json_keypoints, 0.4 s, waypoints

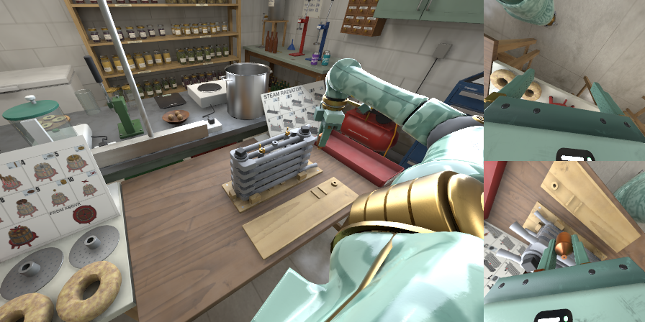R 313 -644 217, 0 0 -100, -59 81 0, 29. L 298 399 289, -1 -1 -100, -1 100 -1, 110. Base. Head -46 40. Camera 136 -61 582, 53 -55 -65, -72 -69 0
{"right": {"points": [312.7, -644.1, 337.3, 326.9, -663.3, 217.2, 298.1, -624.0, 217.4]}, "left": {"points": [298.7, 399.2, 409.5, 297.5, 463.6, 289.1, 298.6, 333.6, 289.8]}, "base": [0.0, 0.0, 0.000], "head": [-0.804, 0.704]}

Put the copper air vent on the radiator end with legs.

{"right": {"points": [348.6, -612.4, 355.1, 359.2, -613.7, 235.2, 339.8, -609.2, 235.1]}, "left": {"points": [297.7, 398.4, 410.0, 297.7, 463.4, 290.0, 297.6, 333.4, 290.0]}, "base": [0.3, 0.2, 0.000], "head": [-0.801, 0.706]}
